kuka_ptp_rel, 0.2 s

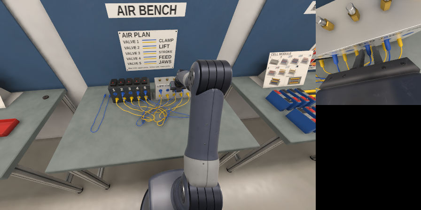R joints 7 42 74 6 34 -11, 680 -65 110, 50 -1 -86, 0 -100 1, 26. Torso joints 480. Base. Camera 22 144 657, 69 -8 -72, -11 -99 0

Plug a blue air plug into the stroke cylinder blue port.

PTP_REL {A1 0.50, A2 -3.17, A3 2.73, A4 -1.41, A5 0.38, A6 2.46}
